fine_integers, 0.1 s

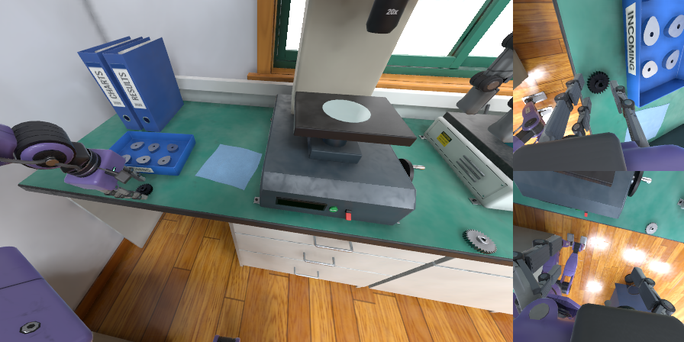R 411 -280 376, 0 0 -100, 0 -100 0, 128. L 465 446 48, 34 3 -94, 94 8 34, 47. Camera 201 13 482, 67 11 -74, 16 -99 0
41077,-27980,37557,-31411,10,-6,12793,46531,44560,4784,19541,21249,3709,4651

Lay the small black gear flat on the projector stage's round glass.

41084,-27980,37553,-31411,12,-2,12796,46742,44495,4283,19544,21248,3717,4651
